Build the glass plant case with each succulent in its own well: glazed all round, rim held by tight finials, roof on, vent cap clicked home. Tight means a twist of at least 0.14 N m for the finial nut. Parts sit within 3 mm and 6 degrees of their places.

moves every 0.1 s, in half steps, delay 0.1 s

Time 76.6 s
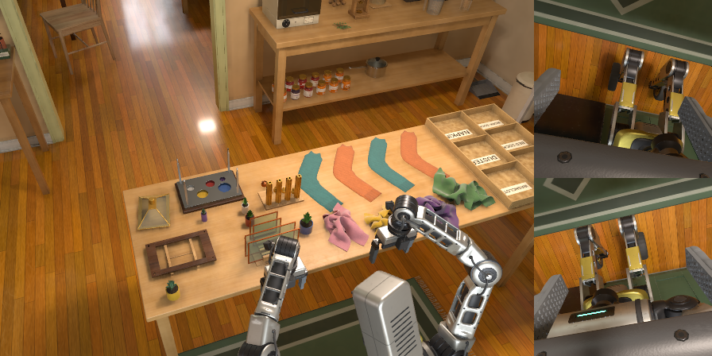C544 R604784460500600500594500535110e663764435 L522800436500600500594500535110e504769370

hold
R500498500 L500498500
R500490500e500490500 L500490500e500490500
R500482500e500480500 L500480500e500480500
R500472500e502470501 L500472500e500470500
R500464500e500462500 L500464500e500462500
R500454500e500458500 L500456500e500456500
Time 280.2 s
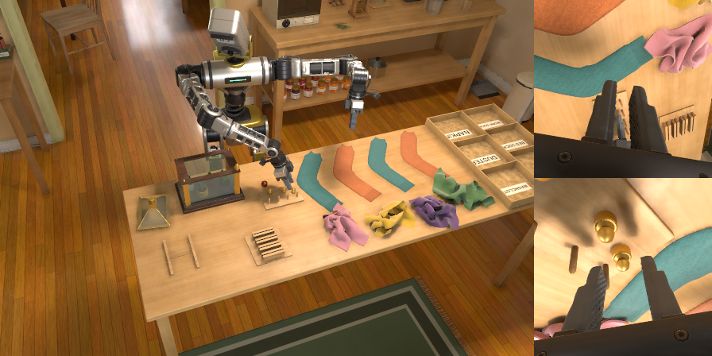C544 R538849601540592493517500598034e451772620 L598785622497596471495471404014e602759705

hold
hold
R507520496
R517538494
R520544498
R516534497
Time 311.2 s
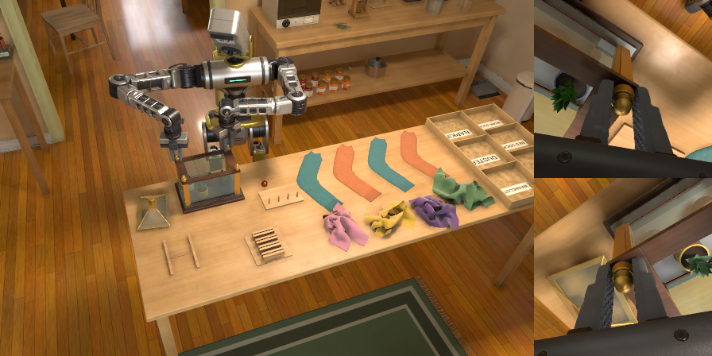C544 R415818606500600500600500492019e357757648 L468818625499600500584501555019e540764636

R502500498500606500500 L504500497498606500500
R502500498500606500500 L504500497498606500500
R502500498500606500500 L502500498500606500500e500500500
R502500498500606500500 L502500498500606500500
R502500498500606500500e502494500 L502500498498606500500
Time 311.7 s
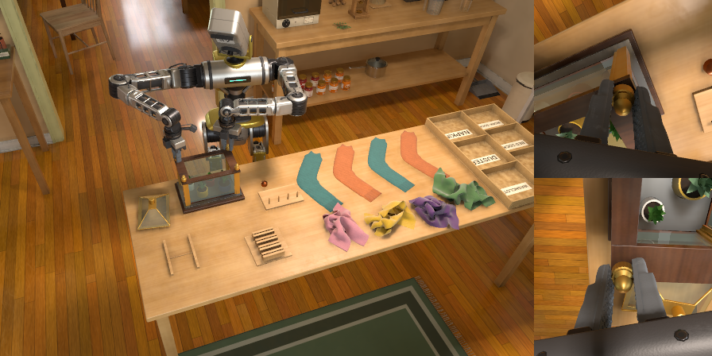C544 R415818606501600500550500413019e357757648 L468819625500600501592501462019e540765636

R502500498500606500500 L502500498500606500500
R500500498500606500500 L502500498500606500500
R500500498500580500500 L500500498500580500500e500498500
R500500500500538500500 L500500498500538500500
hold
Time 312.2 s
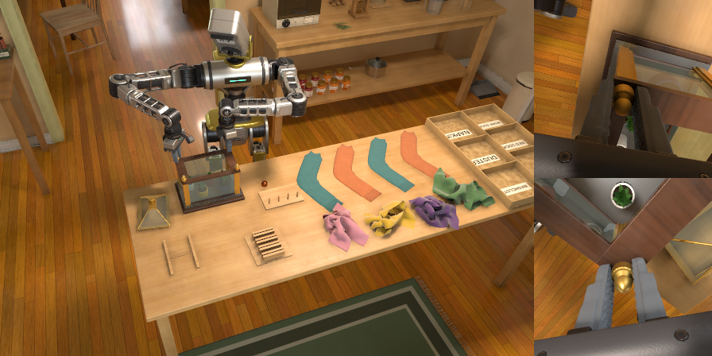C544 R415818606500600499469500405019e357756649 L468819625500600501534501406019e539765636

hold
R500500500500500500514 L500500498500498500514
R500500500500500500509 L500500498500498500509
L500500500
hold
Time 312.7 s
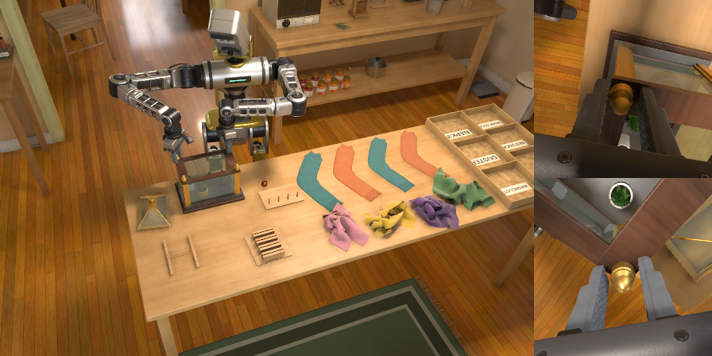C544 R415818606500600499468500405029e357756649 L468819625500600501533501406028e539765636

R500500500500490500500 L500500502500490500500
R500500500500452500500 L500500500500452500500
R500500500500414500500 L500500500500414500500
R500500500500396500500e502496500 L500500500500396500500e502494500
R500500500500394500500 L500500500500394500500
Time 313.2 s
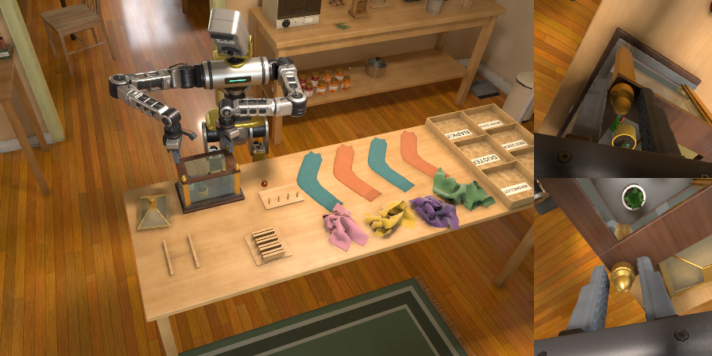C544 R415818606501600500510500400028e357757649 L468819625500600501569501427028e539765636

R502498500500394500500 L500500500500394500500
R500500500500392500500 L500500500500392500500
R500500500500392500500 L500500500500392500500e498490500
R500500500500394500500e500498500 L500500500500394500500
R500500500500394500500 L500500500500394500500
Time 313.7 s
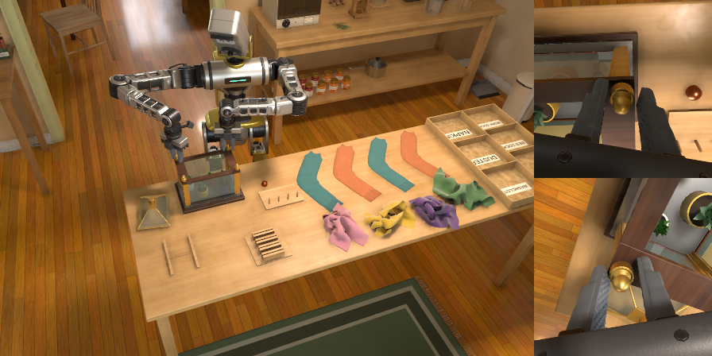C544 R415818606501600500588500452028e357757648 L468819625499600500599501517028e540764636

R500500500500392500500 L500500500500392500500
R500502500500392500500 L500500500500392500500
R500500500500392500500e500496500 L500500500500394500500
R500500500500394500500 L500500500500394500500
R500500500500394500500 L500500500500392500500
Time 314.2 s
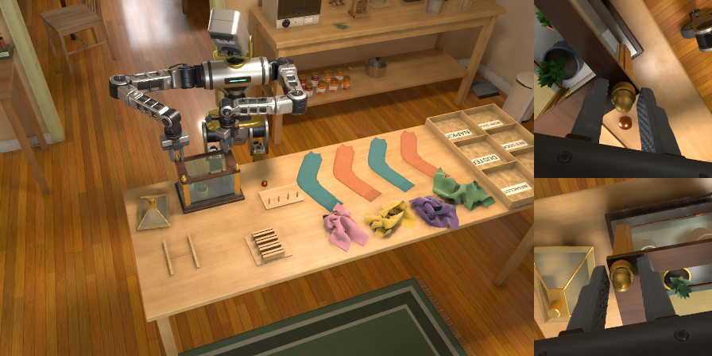C544 R415818606500600501588500547028e357757648 L468819625499600499541501591028e540763636

R498500500500392500500 L500500500500392500500e498490500
R500500500500392498500 L500500500502392500500
R500500500500392498500 L500500500502394500500
R500500500500394500500 L500500500500394500500
R500500500500394500500e502496500 L500500500500392500500e498490500
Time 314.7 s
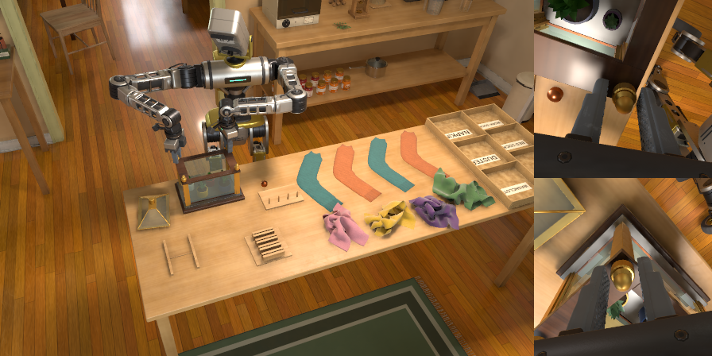C544 R415818606500600501510499599028e357758648 L468819625500600500447500585028e539761636

R500500500500392500500 L500500500500392500500
R500498500500392500500 L500500500500392500500
R500500500500394500500 L500500500500394500500
R500502500500394500500 L500500500500394500500e496488501
R500500500500392500500 L500500500500392500500
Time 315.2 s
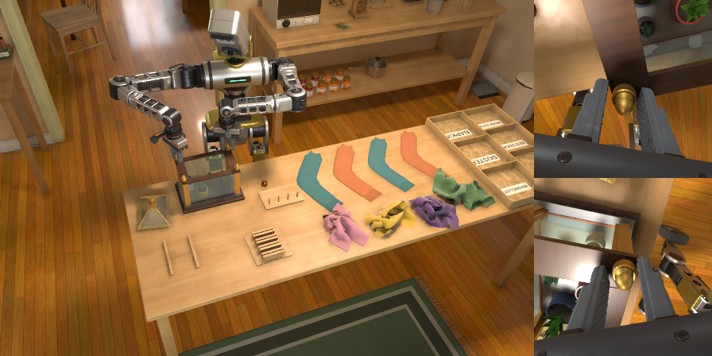C544 R415818606500600500423500564028e357758648 L468819625501600500400501503028e539760636

R500500500500392500500e500498500 L500500500500392500500
R500500500500394500500 L500500502500394500500
R500500500500394500500 L500500500500394500500
R500500500500402500500 L500500500500402500500
R500500500500440500500 L500500500500440500500
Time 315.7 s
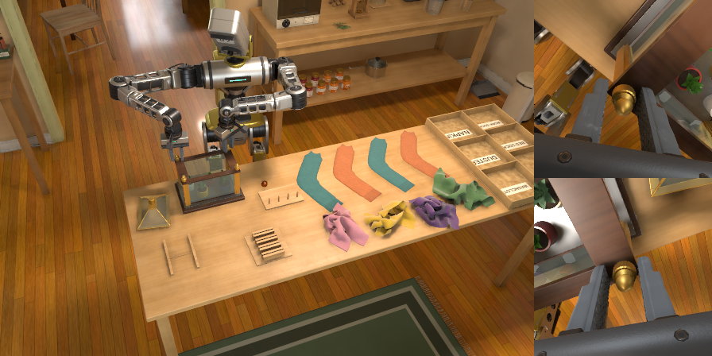C544 R415818606500600500404500472028e357759648 L468819625500600501441501419028e539757637

R500500500500478500500
hold
L500500500500500500500
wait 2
R500500500500500500472 L500500500500500500472
hold
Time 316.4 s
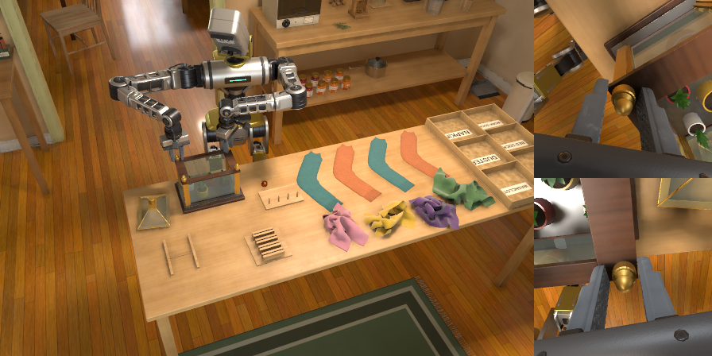C544 R415818606500600500410500456028e357759648 L468819625500600501456501410028e539757637

hold
hold
R502500500500510500500e502490500 L500500500500510500500
R502500500500548500500 L500500500500548500500e498498500
R500500500500586500500 L500500500500586500500
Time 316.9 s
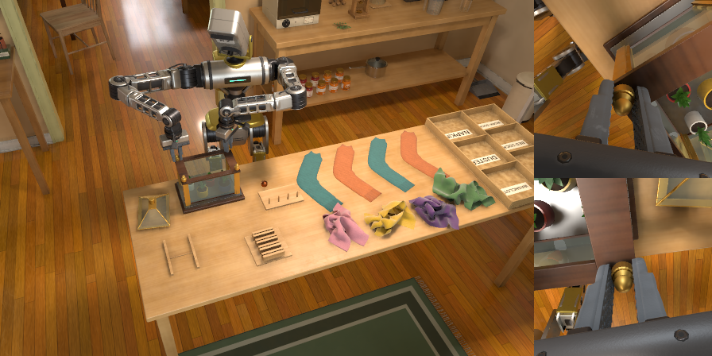C544 R415818606500600500408499462019e357758648 L468819625500600500451501413019e539757637

R502500500500604500500 L500500500500604500500
R502500502500608500500 L500500500500608500500
R502500502500608500500 L500500502500608500500e502506500
R502500502500608500500 L502500502500608500500
R502500502500608500500e504494497 L502500502500608500500
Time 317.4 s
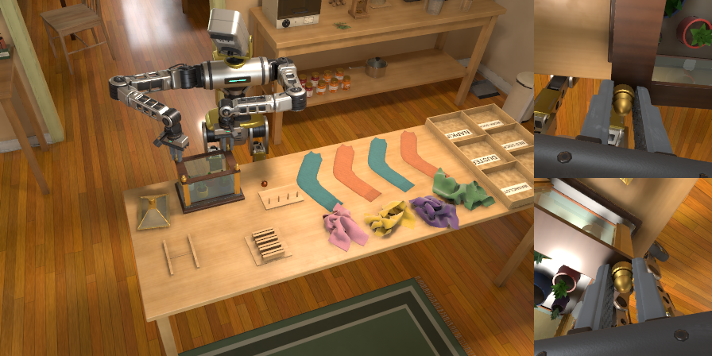C544 R415818606499600500415499553019e357758648 L468819625500600500401500490019e539759636

R502500502500608500500 L502500500500606500500
R502500502500608500500 L502500500502606500500
R504500499500606500500 L502500500500608500500e502506500
R504500499500606500500 L502500500500608500500
R504500499500608500500 L502500500500608500500
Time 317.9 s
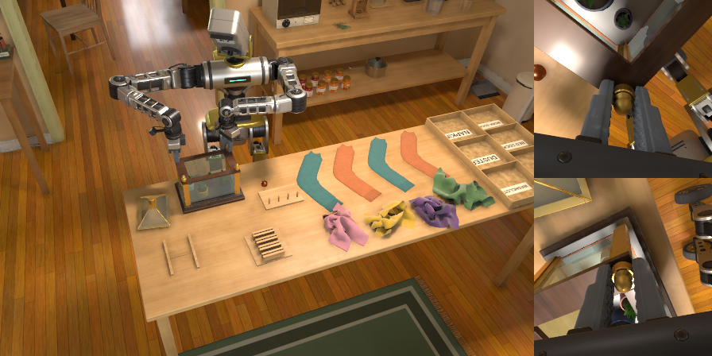C544 R415818606499600501496499600019e357758648 L468819625500600500436500577019e539761636

R504500499500608500500e498492502 L502500500500608500500
R504500499500608500500 L502500500500606500500e500500500
R504500499500608500500 L504500499500606500500
R504500499500608500500 L504500499500608500500
R504500497500606500500 L504500499500608500500
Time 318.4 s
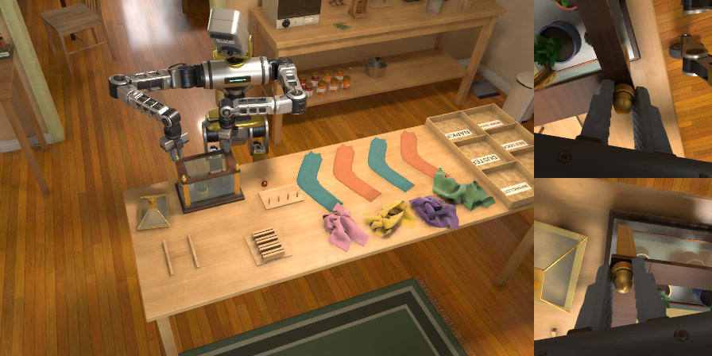C544 R415819606500600501581499558019e357757648 L468819625499600500529500596019e539762636

R504500497500606500500 L504500499500608500500e500500500
R504500497500608500500 L502500500498608500500
R502500498498608500500e500494502 L502500500498606500500
R502500498498608500500 L502500500500606500500
R502500498500608500500 L502500498500608500500
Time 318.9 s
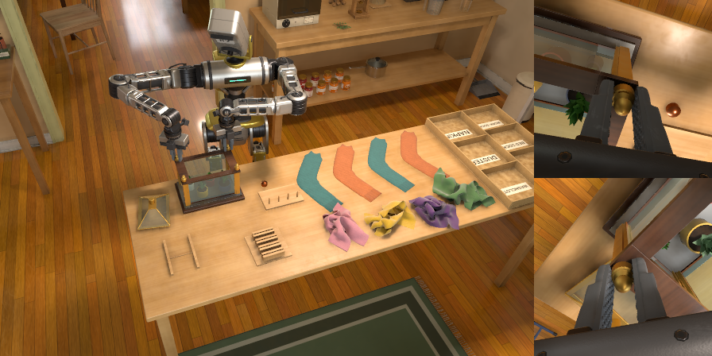C544 R415819606501600500597500474019e357757648 L468819625499600500592501539019e540764636

R502500498500608500500 L502500498500608500500e500500500
R502500498500608500500 L502500498500608500500
R502500498500606500500 L502500498500608500500
R502500498500606500500e500496500 L502500498500608500500
R502500498500608500500 L502500500500606500500
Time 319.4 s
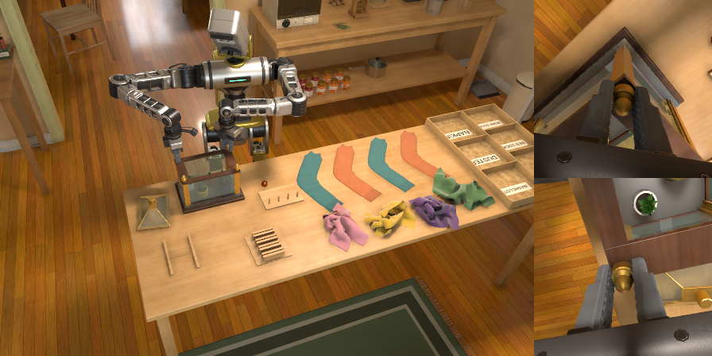C544 R415819606500600500523500403019e357757648 L468819625500600500577500436019e539765636

R500500498500598500500 L502500500500596500500
R500500500500560500500 L502500500500560500500
hold
hold
R500500500500500500515 L502500500500500500514
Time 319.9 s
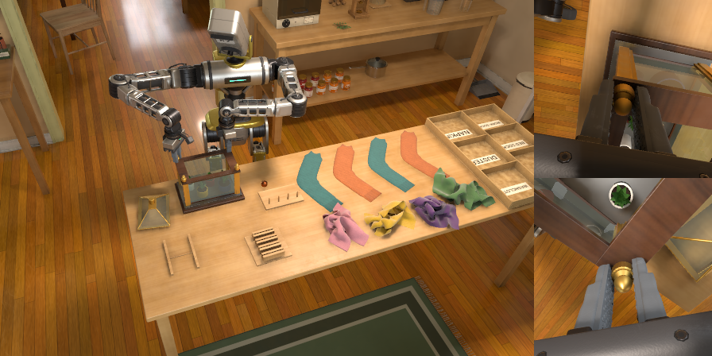C544 R415819606500600499468500405019e357757648 L468819625500600500532500405019e539766636

R500500500500500500509 L502500500500500500509
hold
hold
L498500500
R500500500500472500500 L498500500500472500500e500494500
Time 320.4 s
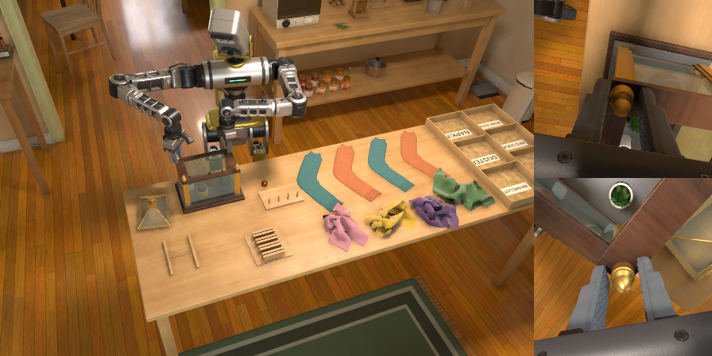C544 R415819606500600499468500405028e357757648 L468819625500600500531500405028e540766636

R502500500500430500500 L500500500500430500500
R500500500500402500500 L500500500500402500500
R500500500500394500500 L500500500500394500500e504494501
R500500500500394500500e498500502 L500498500500394500500
R500500500500394500500 L500500500500392500500
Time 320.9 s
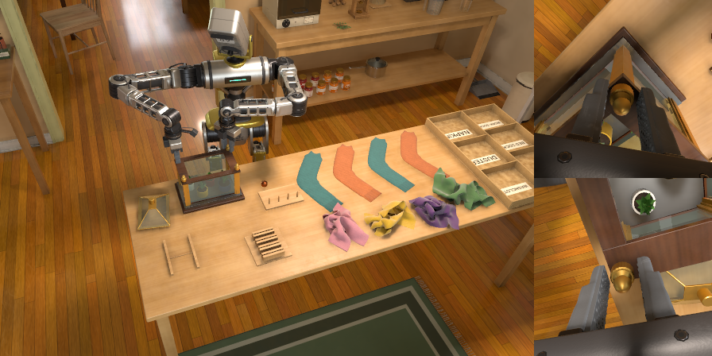C544 R415819606501600500538500407028e357757648 L468819625500600500586500449028e540765636

R500498500500392500500 L500500500500392500500
R500500500500392500500e500498500 L500500500500392500500
R500500500500394500500 L500500500500394500500
R500500500500394500500 L500500500500394500500e498488500
R500502500500392500500 L500500500500392500500
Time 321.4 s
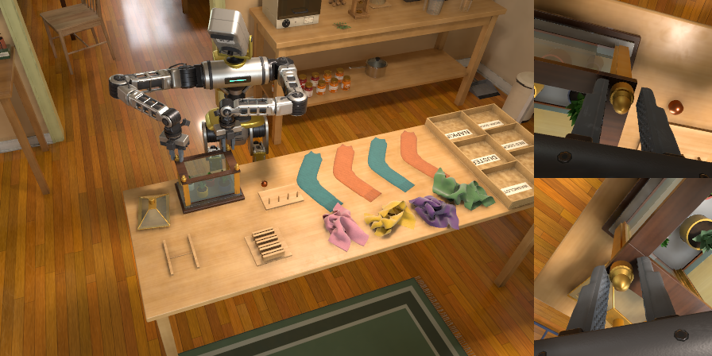C544 R415819606500600501598500480028e357757648 L468819625500600500590501543028e540764636

R500500500500392500500 L500500500500392500500
R500500500500392500500e500498500 L500500500500394500500
R500500500500392500500 L500500500500394500500
R500500500500394498500 L500500500500392500500
R500500500500394500500 L500500500500392500500e498490500
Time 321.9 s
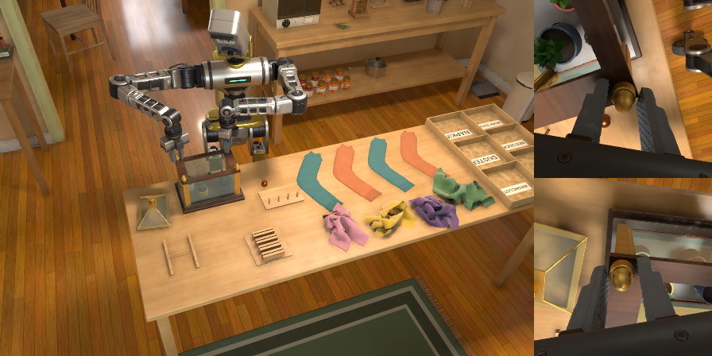C544 R415819606500600501571500571028e357757648 L468819625500600499514501599028e540763636

R500500500500392500500 L500500500500394500500
R500500500500392500500e500496500 L500500500500394500500
R500500500500394500500 L500500500500392500500
R500500500500394500500 L500500500500392500500
R500500500500392500500 L500500500500392500500e498494500
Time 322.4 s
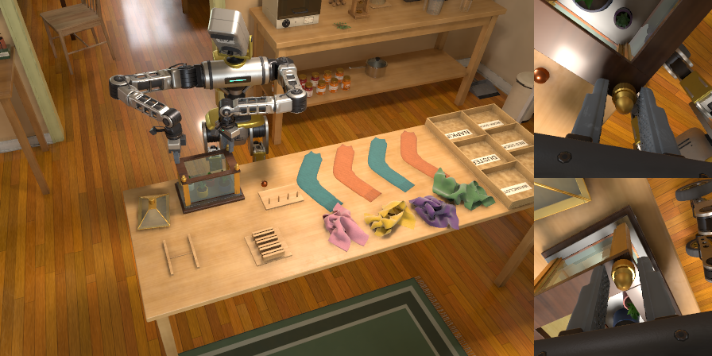C544 R415819606499600500481499598028e357757648 L468819625500600499425501566028e539761636

R500500500500392500500 L500500500500394500500
R500500500500394500500e500498502 L500500500500394500500e500488500
R500500500500394500500 L500500500500392502500
R500500500500392500500 L500500500500392500500
R500500500500392500500 L500500500500392500500
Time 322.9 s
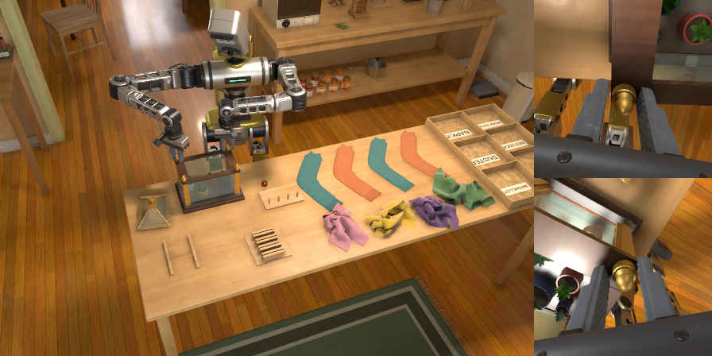C544 R415819606499600500408500539028e357758648 L468819625500600500403500475028e539759636

R500500500500394500500e500498500 L500500500500394500500e500488502
R500500500500394500500 L500500500500394500500
R500500500500420500500 L500500500500420500500
R498500500500462502500 L500500500500462500500
R500500498500490500500
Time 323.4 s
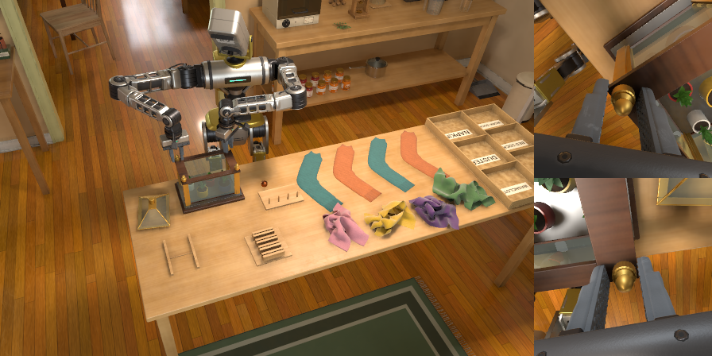C544 R415819606500600499410500457028e357758648 L468819625500600501454501411028e539757637

hold
R500500500
R500500500500502500472 L500500500500500500472
hold
hold
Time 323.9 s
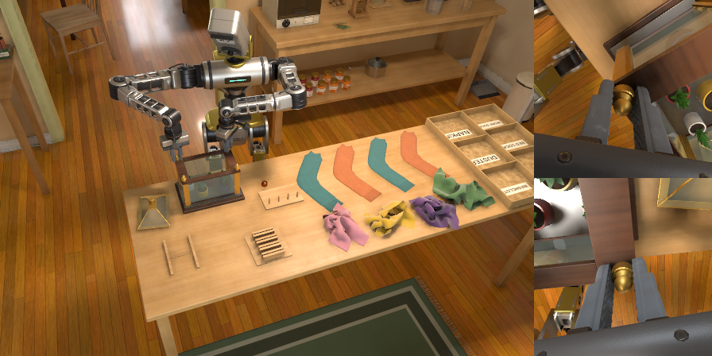C544 R415819606500600499410500456019e357759648 L468819625500600500456501410019e539757637

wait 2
R500500500500526500500 L500500500500528500500
R500500500500568500500 L500500500500570500500
R500500502500598500500 L500500500500598500500
R502500502500606500500e502492498 L500500502500606500500e498506500
R502500502500608500500 L500500502500606500500
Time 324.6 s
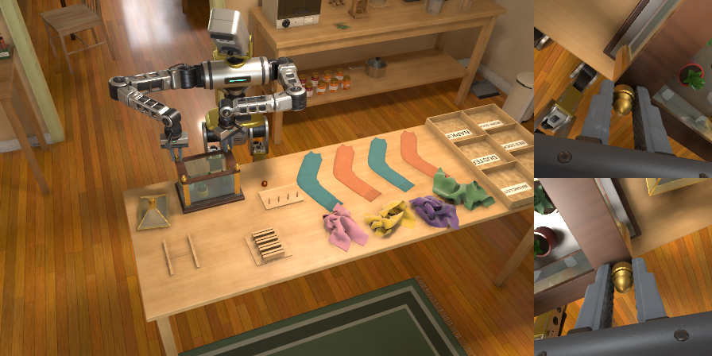C544 R415819606500600499400500497019e357759648 L468819625501600500423501437019e539759637

R502500502500608500500 L500500502500608500500
R502500502500608500500 L500500502500608500500e502504500
R502500502500606500500 L502500502500608500500
R502500502500606500500 L502500502500608500500
R504500501500608500500e500496500 L502500502500606500500
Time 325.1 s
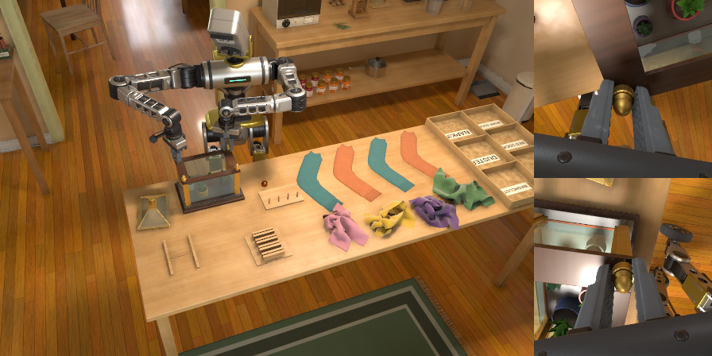C544 R415819606499600500442500581019e357758648 L468819625500600500404501529019e539760636

R504500501500608500500 L502500502500606500500
R504500499500608500500 L504500501500608500500e500502500
R504500499500608500500 L504500501500608500500
R504500499500606500500e500494500 L504500501500606500500
R504500499500606500500 L504500499500606500500
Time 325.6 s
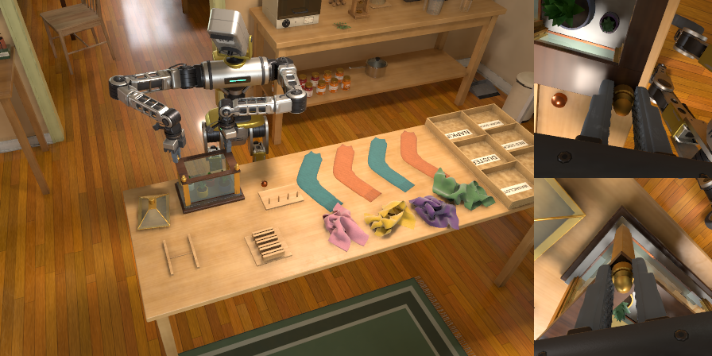C544 R415819606499600501526500596019e357758648 L468819625500600499462501593019e539762636

R504500499500608500500 L504500499500608500500
R504500497500608500500 L504500499500608500500
R504500497500608500500e500496502 L504500499500606500500e504500497
R504500497500608500500 L504500499500606500500
R504500497498606500500 L504500497500608500500
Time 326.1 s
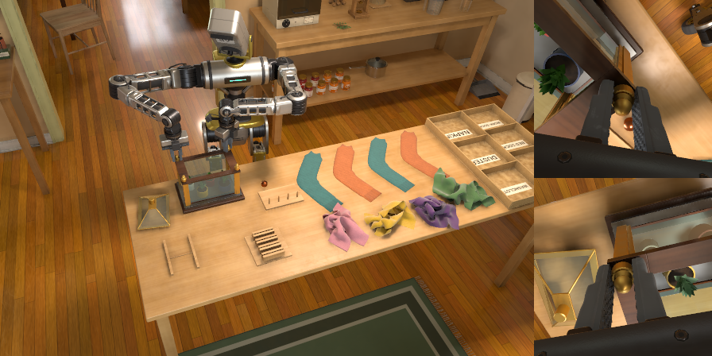C544 R415819606500600501597500522019e357757648 L468819625499600500564501577019e539764636

R502500498498606500500 L504500497500608500500
R502500498500608500500e500494500 L504500497500606500500e498500502
R502500498500608500500 L504500497498606500500
R502500498500608500500 L502500498498608500500
R502500498500608500500 L502500498500608500500
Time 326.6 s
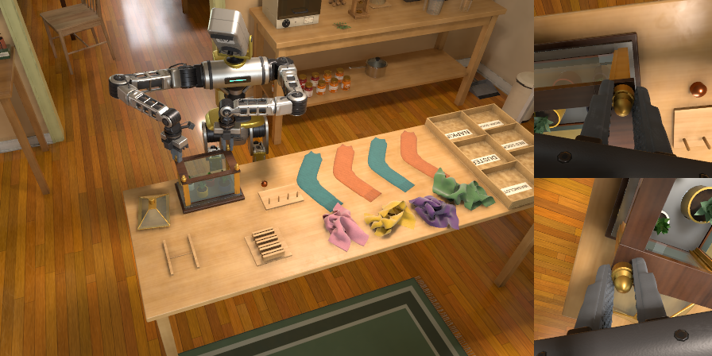C544 R415819606501600500579500439019e357757648 L468819625499600500600501500019e540764636

R502500498500606500500e500496500 L502500498500606500500
R500500498500606500500 L502500498500606500500
R500500498500608500500 L500500498500606500500e500498500
R500500498500582500500 L500500498500580500500
R500500500500538500500 L500500498500538500500
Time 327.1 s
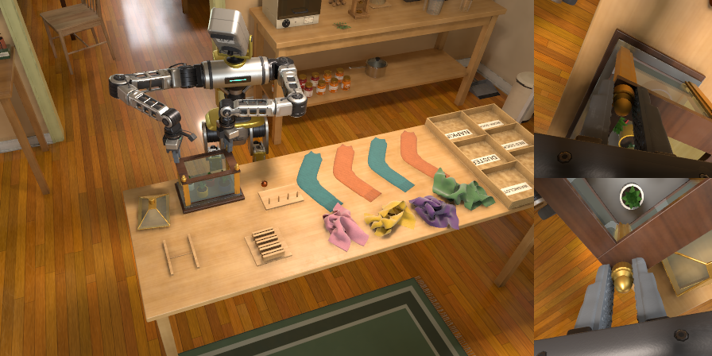C544 R415819606500600500484500401019e357756648 L468819625500600501547501412019e539766636

L500500498500510500500
hold
R500500500500500500515 L500500498500500500514
R500500500500500500509 L500500498500500500509
hold
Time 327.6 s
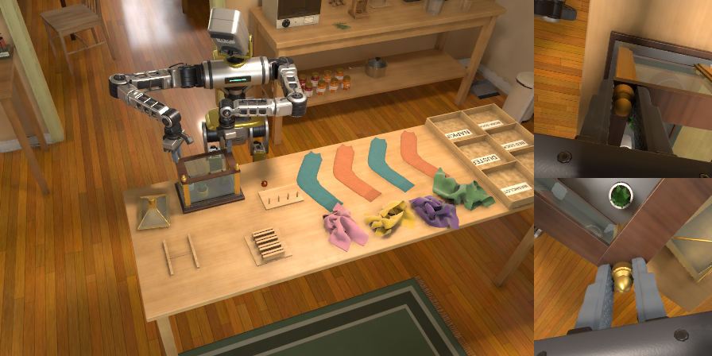C544 R415819606500600500467500406020e357756648 L468819625500600500531500405032e539765636

hold
L500500502500498500500
R500500500500472500500 L500500502500472500500
R500500500500430500500 L500500500500430500500
R500500500500402500500e502498500 L500500500500402500500e502494500
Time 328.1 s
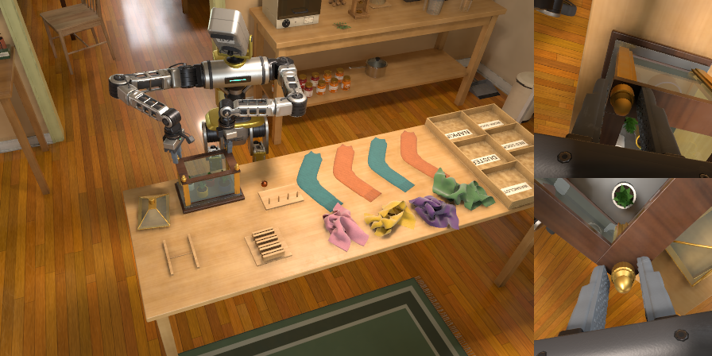C544 R415819606500600500481500402028e357756648 L468819625500600500545500411028e539765636

R500500500500394500500 L500500500500394500500
R500498500498394500500 L500500500500392500500
R500500500500394500500 L500500500500392500500
R500500500500392500500e502498500 L500500500500394500500e502494498
R500500500500392500500 L500500500500394500500
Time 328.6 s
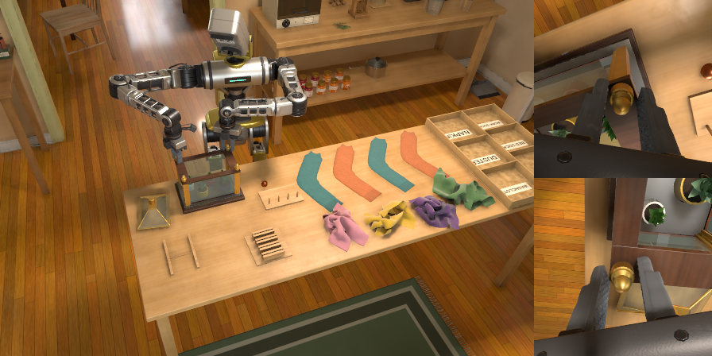C544 R415819606501600500570500428028e357757648 L468819625500600500599500486028e540765636

R500500500500392500500 L500500500500392500500
R500500500500394500500 L500500500500392500500
R500500500500394500500 L500500500500394500500e498490500
R500500500500392500500e500496500 L500500500500394500500
R500500500500392500500 L500500500500392500500
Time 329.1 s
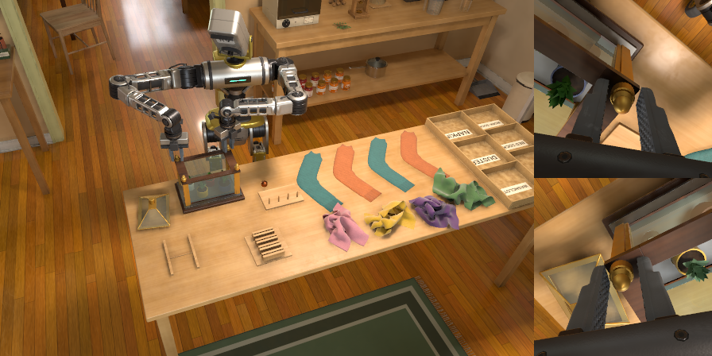C544 R415819606500600501598500518028e357758648 L468819625499600500567501575028e540764636

R500500500500392500500 L500500500500392500500
R500500500500394500500 L500500500500394500500
R500500500500394500500 L500500500500394500500
R500500500500392500500e500496500 L500500500500392500500e498492500
R500500500500392500500 L500500500500392500500
